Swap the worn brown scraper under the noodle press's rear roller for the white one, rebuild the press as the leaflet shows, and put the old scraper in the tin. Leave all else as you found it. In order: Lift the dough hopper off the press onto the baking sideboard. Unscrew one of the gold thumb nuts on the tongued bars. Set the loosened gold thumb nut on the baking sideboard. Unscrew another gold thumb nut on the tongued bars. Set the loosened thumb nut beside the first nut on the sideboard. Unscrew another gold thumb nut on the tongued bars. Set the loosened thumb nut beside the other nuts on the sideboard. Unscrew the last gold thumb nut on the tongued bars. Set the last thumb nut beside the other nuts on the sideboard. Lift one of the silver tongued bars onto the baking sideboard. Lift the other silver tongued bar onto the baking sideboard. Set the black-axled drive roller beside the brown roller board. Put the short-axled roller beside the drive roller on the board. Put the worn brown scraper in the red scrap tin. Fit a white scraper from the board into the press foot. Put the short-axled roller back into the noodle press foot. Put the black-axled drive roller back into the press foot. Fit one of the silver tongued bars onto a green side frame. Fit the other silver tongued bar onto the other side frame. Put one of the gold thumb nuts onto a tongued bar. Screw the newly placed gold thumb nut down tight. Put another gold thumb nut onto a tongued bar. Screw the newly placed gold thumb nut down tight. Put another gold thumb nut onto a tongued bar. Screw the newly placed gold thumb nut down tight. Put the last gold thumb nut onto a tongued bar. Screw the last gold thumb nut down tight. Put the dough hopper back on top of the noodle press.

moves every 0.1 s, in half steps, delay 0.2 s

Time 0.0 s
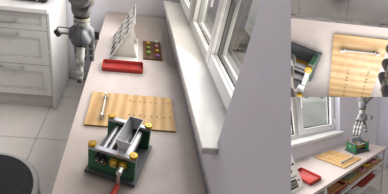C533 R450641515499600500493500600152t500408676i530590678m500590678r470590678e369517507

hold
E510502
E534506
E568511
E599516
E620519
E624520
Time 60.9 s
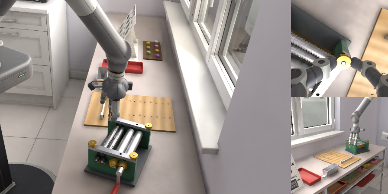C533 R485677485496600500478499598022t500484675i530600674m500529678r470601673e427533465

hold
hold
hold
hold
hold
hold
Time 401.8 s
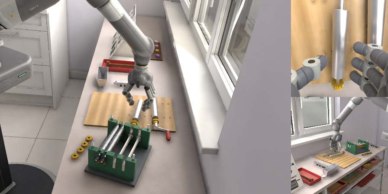C533 R512695536503600499599497485042t500467676i530532678m500532678r470531678e444558510

hold
hold
R500510500r500499500
R500520500500498500500t500504499i500498499m500498499r500497499
R499524498t500500501i500499500m500499500r500499500
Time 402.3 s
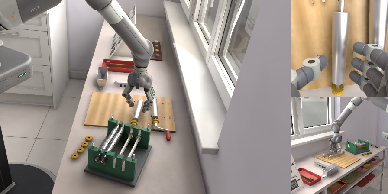C533 R512697537503600500599497485042t500467676i530532678m500532678r470531678e445558510

R499520498t500505499i500497499m500497499r500497499
R499510498t500499500i500500501m500500501r500501500
Rt500499500
R500500500
hold
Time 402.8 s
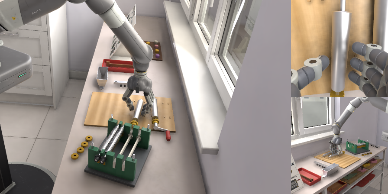C533 R512701536503600500599497486040t500468675i530531678m500531679r470530678e446561510

hold
R498504501
R498510501
R499512498
R502510499
R500508500502500499500
R500508500
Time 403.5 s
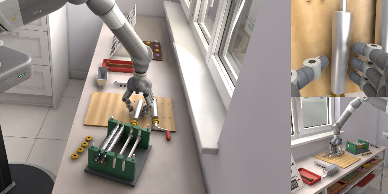C533 R512703536503600500599497486040t500468676i530531679m500531679r470530678e447563510

R500506500
hold
Rm500500499
hold
Rt500504500i500495499m500495499r500497500
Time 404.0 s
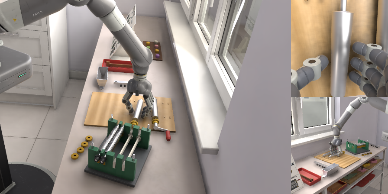C533 R512705537503600500599497486039t500468676i530531679m500530678r470530678e447563510

Ri500494499m500496500r500496500
Rt500504500m500496500r500496500
Rt500504500i500495500m500496500r500496500
Rt500504500i500496500m500496500r500496500
Rt500504500i500501500m500496500r500496500
Rt500499500m500501500r500496500
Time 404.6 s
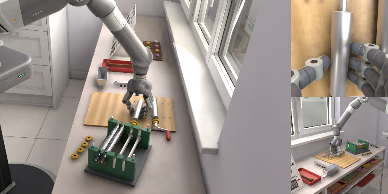C533 R512705537503600500599497486030t500472676i530525678m500525678r470526678e447563510

Rt500504499i500497500m500498500r500499500
Rt500512496i500492498m500494498r500495498
Rt500520493i500488497m500489497r500491497
Rt500520492m500489496r500490496
Rt500520493i500488497m500488497r500489497
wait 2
R499492498i500488496
R499486498
R502480499
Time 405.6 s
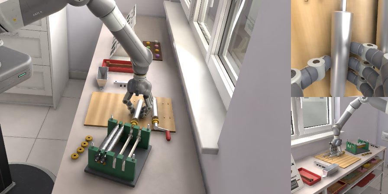C533 R512705536503600501599497486026t500475675i530524678m500524678r470524678e447563510

R500478500
R500478500
R498480501
R500486500
hold
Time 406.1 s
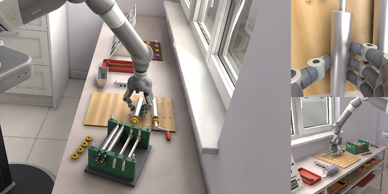C533 R512700536504600501599497486026t500475675i530524678m500524678r470524678e446560509

hold
hold
R498480501
R498462499501502502500
R499444496501502504500
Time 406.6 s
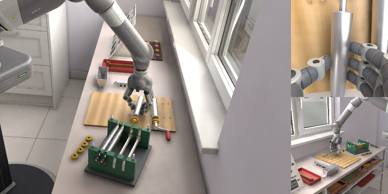C533 R512699536503600500599497486026t500475675i530524678m500524678r470524678e445559509

R500436492499502504500
R499438488500502506500
R496444485502502508500
R494450471502504508500
R490454455502506508500
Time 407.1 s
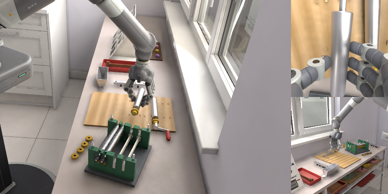C533 R512684535499600501599501484026t500475675i530524678m500524678r470524678e441551505

R487460444503506510500
R488466435501506510500
R490476434501506510500
R489484439503504510500
R491488438503504510500
